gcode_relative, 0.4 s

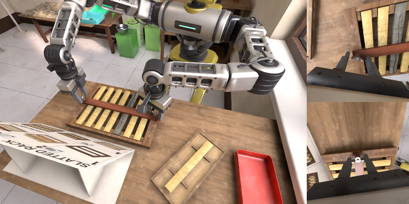R 530 -294 60, 0 0 -100, -94 -34 0, 37. L 456 31 60, 0 0 -100, -18 -98 0, 49. Base. Camera 754 202 553, -54 -32 -77, -49 87 -2

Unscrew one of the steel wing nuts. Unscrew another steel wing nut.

T1 G91 G1 X0.0 Y0.0 Z0.0 A0.0 B0.0 C0.0 S33.6
T2 G91 G1 X0.0 Y0.0 Z0.0 A0.0 B0.0 C0.0 S33.6
